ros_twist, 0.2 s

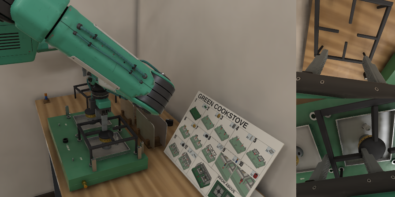R 356 45 140, -1 0 -100, -4 -100 0, 67. L 460 537 159, 0 0 -100, 11 -99 0, 76. Base. Camera 32 -901 717, 45 79 -42, 87 -48 3

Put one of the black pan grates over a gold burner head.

right_twist: {linear: {x: 0.001, y: -0.001, z: -0.010}, angular: {x: 0.09, y: 0.01, z: -0.03}}
right_gripper: {position: 0.080}
left_twist: {linear: {x: 0.000, y: 0.000, z: 0.000}, angular: {x: 0.00, y: 0.00, z: 0.00}}
left_gripper: {position: 0.076}
cmd_vel: {linear: {x: 0.000, y: 0.000}, angular: {z: 0.00}}
